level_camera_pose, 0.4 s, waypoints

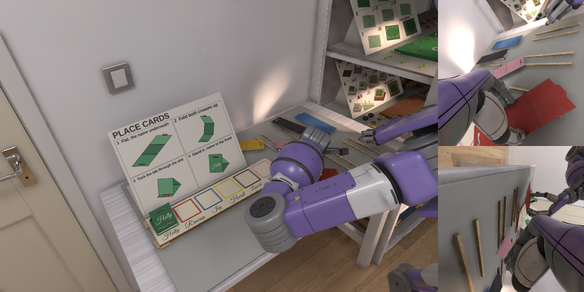R 478 660 902, -52 50 69, -78 4 -62, 0, tips 22 44 81, 17 47 124, 6 44 74, -10 40 66. L 245 662 743, 0 100 0, -15 0 -99, 50, tips 15 -14 124, 21 -78 126, 4 -81 125, -12 -76 122. Base. Camera 1531, -5 58 81, 100 9 0
R620665476448550569422504438000t500500500i500500500m500500500r500500500 L561666436500600500485500401050t500500500i500500500m500500500r500500500 B500500500

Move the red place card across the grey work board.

Ri500501501m500500501 L572666444500600501529501404035t500497500i500503500
